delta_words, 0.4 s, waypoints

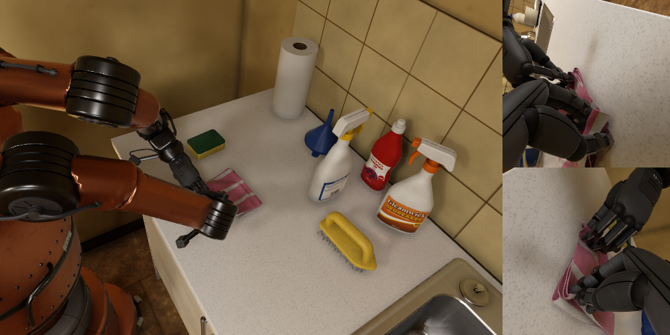R -21 746 518, 24 96 12, -32 -4 95, 0, tips 9 42 103, 16 44 106, 2 40 106, -11 38 102. L -83 754 605, 31 94 16, -57 5 82, 21, tips 13 -23 105, 17 -56 105, 3 -58 105, -11 -57 102. Camera 768, 6 73 68, 100 -8 0

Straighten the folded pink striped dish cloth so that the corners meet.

R right 1t506517492i500485493m502492496r500500500 L left 1 down 4 away 1 ccw 1 open 10t500504500i501492501m500498500r500498500
